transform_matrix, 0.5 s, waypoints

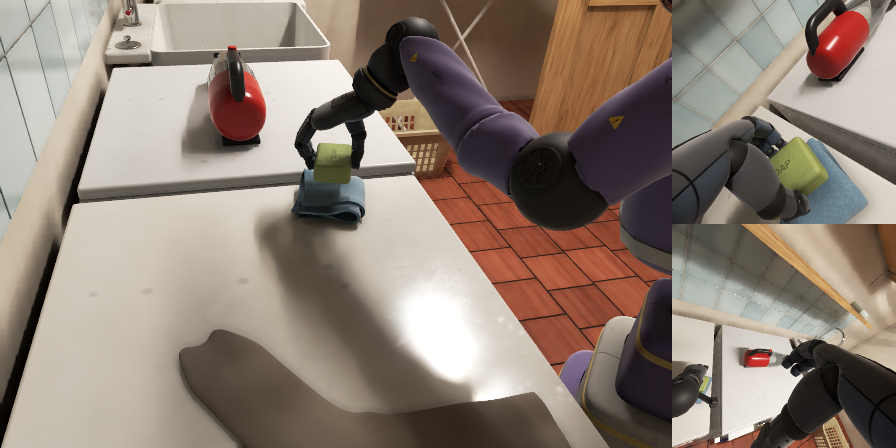R 485 37 479, 0 0 -100, 100 0 0, 83, tips 17 -11 104, 26 92 107, 7 92 107. L 570 184 77, 1 -1 -100, -87 -48 0, 48, tips 17 -6 106, 26 -70 107, 7 -70 107. Camera 192 811 452, 42 -72 -56, -85 -52 4
right matrix: 0.000 1.000 -0.002 0.485 1.000 0.000 -0.002 0.037 -0.002 -0.002 -1.000 0.479; gripper: 0.083; thumb: 0.017 -0.011 0.104; index: 0.026 0.092 0.107; middle: 0.007 0.092 0.107
left matrix: 0.484 -0.875 0.005 0.570 -0.875 -0.484 -0.005 0.184 0.007 -0.002 -1.000 0.077; gripper: 0.048; thumb: 0.017 -0.006 0.106; index: 0.026 -0.070 0.107; middle: 0.007 -0.070 0.107

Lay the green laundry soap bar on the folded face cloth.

right matrix: 0.000 1.000 -0.001 0.486 1.000 0.000 -0.001 0.037 -0.001 -0.001 -1.000 0.479
left matrix: 0.477 -0.879 0.003 0.569 -0.879 -0.477 -0.006 0.179 0.006 0.000 -1.000 0.076; gripper: 0.033; thumb: 0.019 -0.040 0.100; index: 0.026 -0.047 0.100; middle: 0.007 -0.057 0.104
